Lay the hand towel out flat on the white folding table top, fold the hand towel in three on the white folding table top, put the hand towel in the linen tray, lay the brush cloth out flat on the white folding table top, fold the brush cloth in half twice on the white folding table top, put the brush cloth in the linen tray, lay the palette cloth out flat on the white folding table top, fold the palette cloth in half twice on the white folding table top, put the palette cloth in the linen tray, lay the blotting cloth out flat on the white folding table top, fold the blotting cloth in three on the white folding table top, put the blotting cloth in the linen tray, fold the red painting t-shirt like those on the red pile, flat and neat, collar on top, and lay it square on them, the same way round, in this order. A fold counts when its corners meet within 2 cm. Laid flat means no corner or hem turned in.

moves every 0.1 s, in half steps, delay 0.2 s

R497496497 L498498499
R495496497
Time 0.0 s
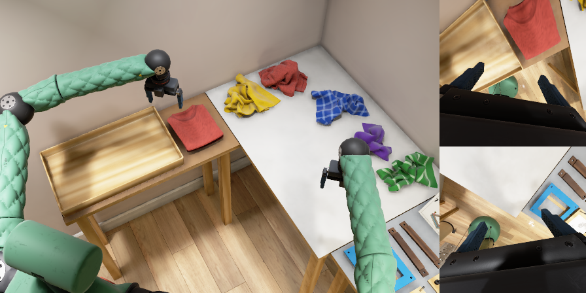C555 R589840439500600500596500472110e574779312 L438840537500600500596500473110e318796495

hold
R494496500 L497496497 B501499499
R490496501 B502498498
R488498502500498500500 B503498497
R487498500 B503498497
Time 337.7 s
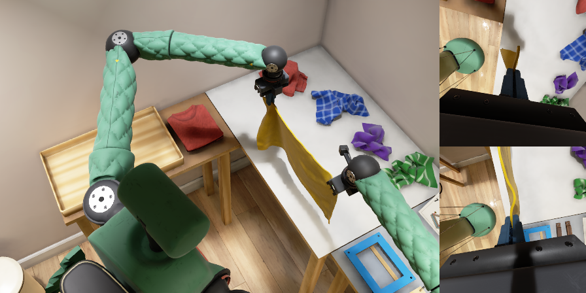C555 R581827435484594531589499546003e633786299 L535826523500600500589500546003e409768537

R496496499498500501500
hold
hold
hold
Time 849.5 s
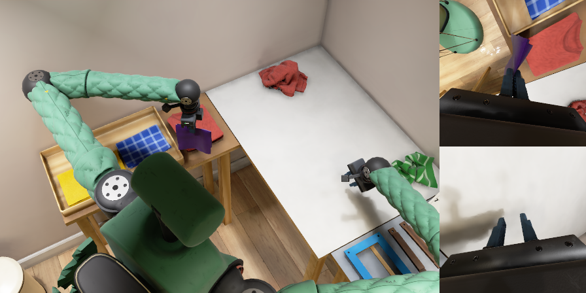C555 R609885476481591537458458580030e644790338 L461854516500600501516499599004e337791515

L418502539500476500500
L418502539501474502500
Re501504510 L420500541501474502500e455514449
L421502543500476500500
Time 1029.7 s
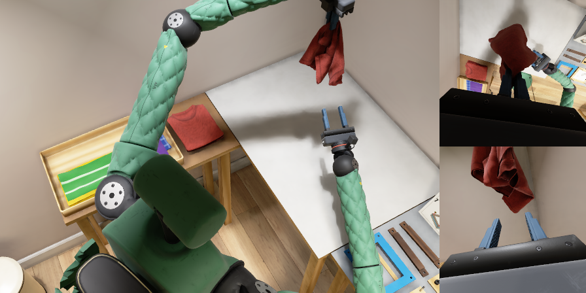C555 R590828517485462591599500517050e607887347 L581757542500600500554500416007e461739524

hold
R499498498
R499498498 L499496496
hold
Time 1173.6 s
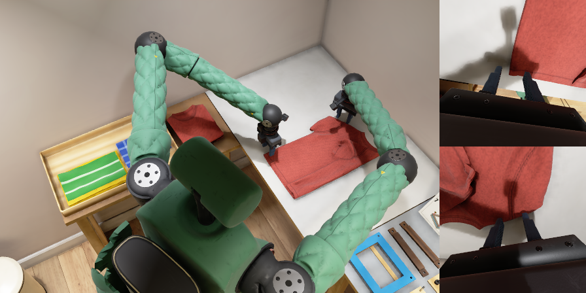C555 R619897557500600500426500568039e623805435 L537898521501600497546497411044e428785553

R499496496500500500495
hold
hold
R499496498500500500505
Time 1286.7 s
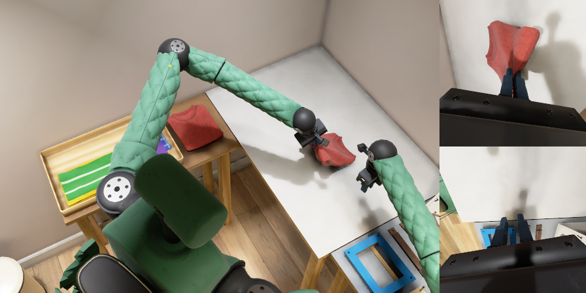C555 R618865455499600500580501560021e642821331 L582876511537591519418541461004e450780539

L464520484503500495500
L465520481503500495500e485522505
L465522481503500495500
L463522482503500495500e476544505
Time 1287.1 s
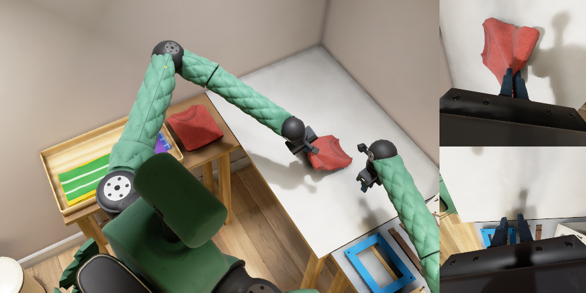C555 R618865455499600500580501560021e642821331 L574881507540589521419545462004e444784540

L461520482503500495500e469560507
L461520480501500496500
L464516484501500496500
L463522482501500498500e473550502
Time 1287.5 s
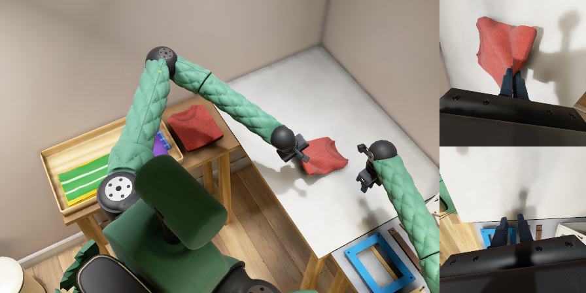C555 R618865455499600500580501560021e642822331 L567886503542588522421548463004e438792542

L463520480503500497500e465568500
L462524478503500495500e461578497
L463522480503500495500e461574495
L461522482503502495500e460570493
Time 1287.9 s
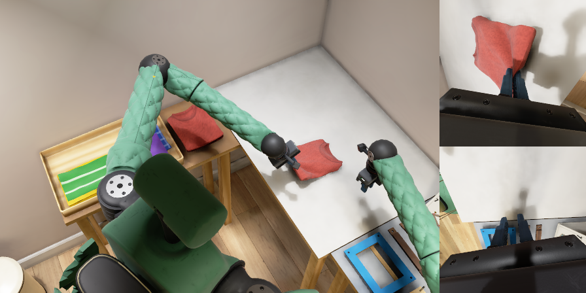C555 R618865455499600500580501560021e642821331 L559891500544586524422550463004e430801542

L463518482e460562493
L463518480503502497500
L465516481e470544492
L478510488501500498500
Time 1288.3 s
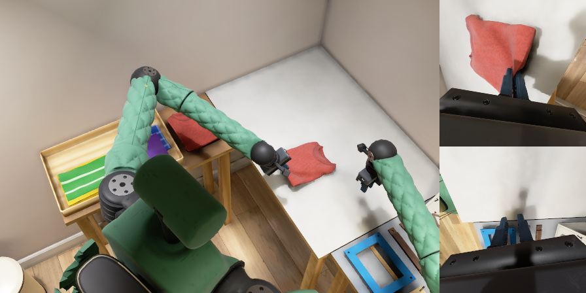C555 R618865455499600500580501560021e642822331 L552896496547585524423553465004e420815541

hold
hold
L499498498
hold
hold
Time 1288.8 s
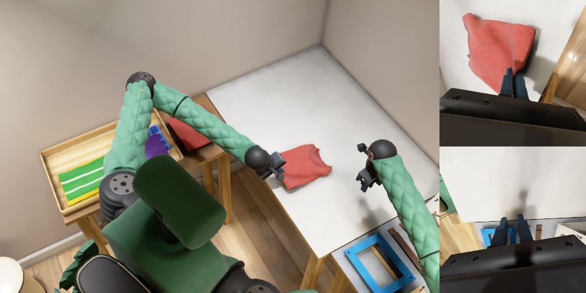C555 R618865455499600500580501560021e642822331 L548898494548584525423554466004e415821540

hold
R479502494507504494500 L493498496
R462506486512506490504 L487500491
R456508484513508488500 L484502490
R456508486513508488500 L484502490
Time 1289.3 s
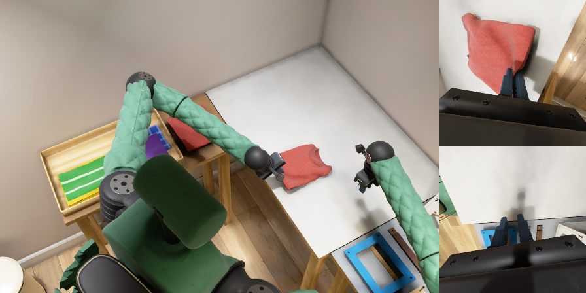C555 R616866455502600502581497559021e642822330 L547898493548584525423554466004e415821540

R457510488516508489500 L484502490
R459508487516508489500 L484502490e492520494
R457508488513508488500 L486502489
R455508489513506488500 L487502491
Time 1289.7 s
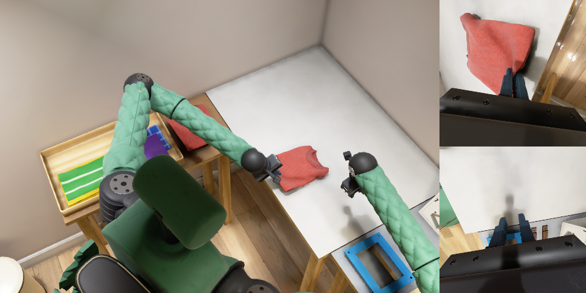C555 R607868452511599513583484553025e641824326 L544899491548584525423554466004e413822540

R452510487513506488500 L485502492
R452510485513508488500 L483502493
R452510487514506490500 L484502490e492514494
R452510487514502490500 L484502490e489522493
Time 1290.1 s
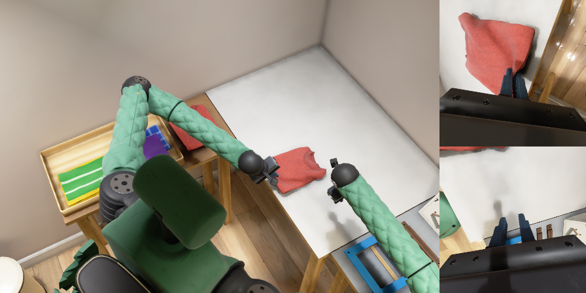C555 R597871449520596521584472547025e641827324 L542900490548584525423554466004e410825539

R453512489511500488500 L484502490e487526491
R455514490509498489500 L487500491e488524493
R456512492510498491500 L487498491
R456514492510498491500 L484500490
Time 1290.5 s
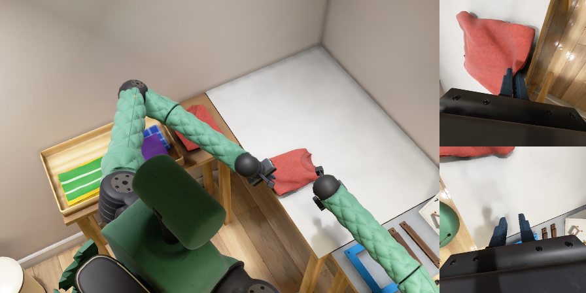C555 R588874447529591529582461542025e639831325 L539901488548584525423554466004e407828538

R457514494509498489500e492520521 L484498490
R455514495509498489500 L484500490
R454514493510498491500 L484500490
R455516490510498491500 L484502490
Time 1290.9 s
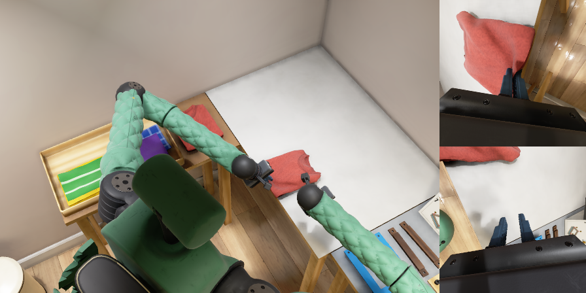C555 R579877446535587536578452540025e638836327 L536901486548584525423554466004e404830537

R455516490509498489500 L484500490
R458514492508498491500 L486500489
R474506495507498494500 L491500492
R491500497 L497498497
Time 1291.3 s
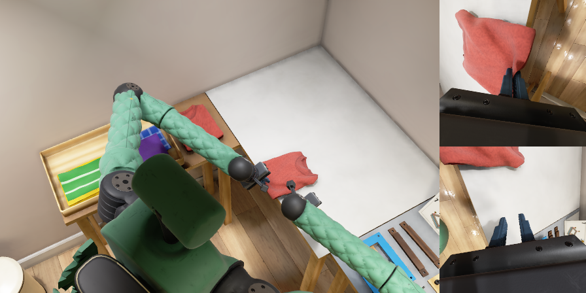C555 R569881444540581542574444538025e636842332 L533901485548584525423554466004e402831536

hold
hold
R499498498
hold
R499498498
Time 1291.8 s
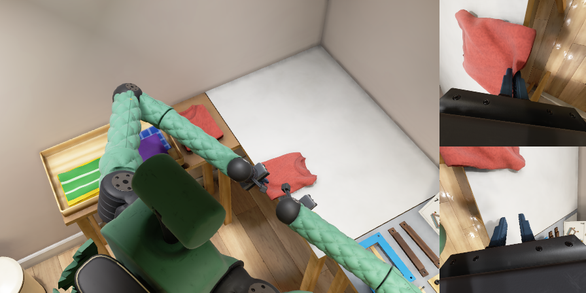C555 R567881444541580544572442537025e635844333 L532902484548584525423554466004e401831536

R501500498 L501498496
hold
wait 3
L494496495498494499515
L487496491495490497521e488522493
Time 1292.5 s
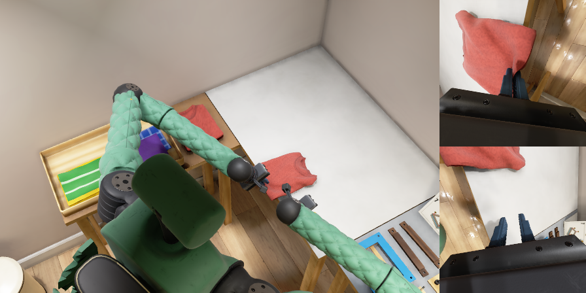C555 R568882444541580544572442537025e635844333 L532902484548584525423554465004e402831536

Re502496506 L481494487e480526489
L477492486502502499503
L475488487505510503500e482502495
L474488489507514504500
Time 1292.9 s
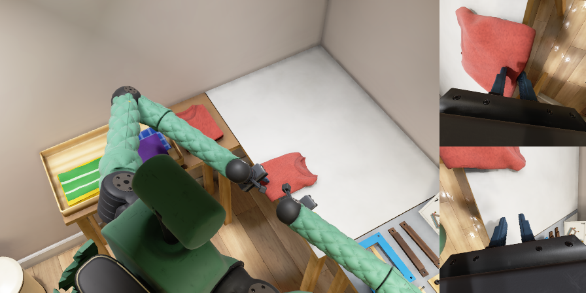C555 R568882444541580544572442537025e635844333 L530901483548584525425554461025e399835535

L474484491512520507500
L475480493517526507503
L475480495517530509500
L477482494517532509500e492466509
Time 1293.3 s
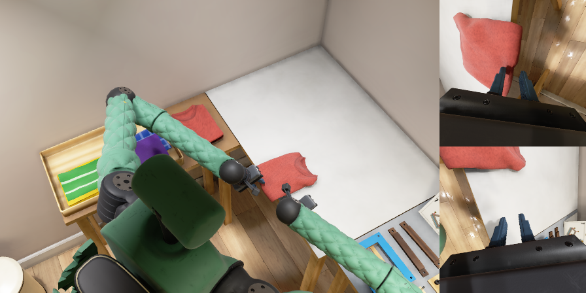C555 R568882444541580544572442537025e635844333 L525899481548584525420554472028e395833534

L480482498517530509500
L483484499517530509500
L487486500517530509500
L492488500519530509503e504474507
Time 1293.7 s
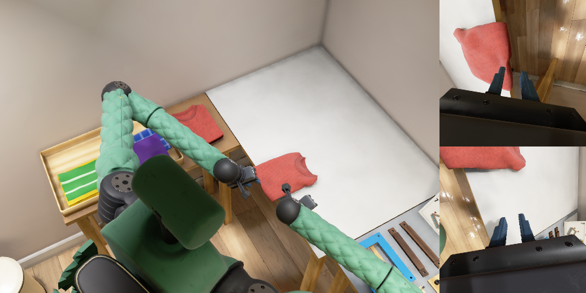C555 R568882444541580544572442537025e635844333 L520895480548584525414550498031e392827536

L494492502519532509500
L495494504519530509504
L495496504519530509500
L495494504519530509500e504476505
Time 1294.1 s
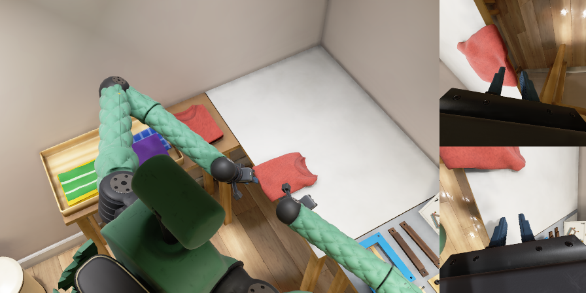C555 R568882444541580544572442537025e635844333 L518893481549583526413543524033e391822537

L494494502517530509500
L495492504517530509500
L495494504519530509500
L495492504519530509503e504476505
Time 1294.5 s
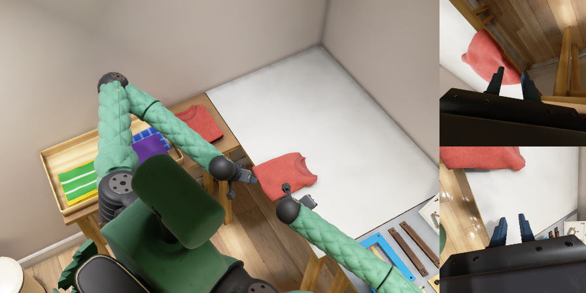C555 R568881444541580544572442537025e635843333 L517893482549583527419533548035e391817537

L494494502519530509500
L495492504517530509504
L495494504517530509500
L495492504519530507500e504474505
